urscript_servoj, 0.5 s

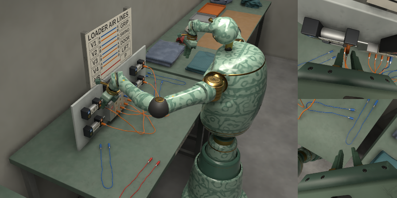R joints 66 77 -49 123 128 -112 35, 400 -336 224, 15 15 -98, 71 -71 0, 26. L joints 100 66 -92 93 102 -80 52, 576 406 224, 46 -1 -89, 0 -100 1, 22. Torso joints 360. Base. Camera -254 1557 1234, 36 -74 -57, -89 -45 1
servoj([1.1543, 1.3398, -0.8546, 2.1467, 2.2262, -1.9478, 0.6149]) # right
rq_move(196) # right
servoj([1.7466, 1.1495, -1.6060, 1.6286, 1.7746, -1.3893, 0.9134]) # left
rq_move(205) # left
set_torso([0.360])
set_base([0.000, 0.000, 0.0000])

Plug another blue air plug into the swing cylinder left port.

servoj([1.1547, 1.3385, -0.8549, 2.1456, 2.2261, -1.9488, 0.6154]) # right
servoj([1.7578, 1.3414, -1.5205, 1.6323, 2.0370, -1.4584, 0.3976]) # left
rq_move(196) # left
set_base([0.000, 0.000, -0.0005])
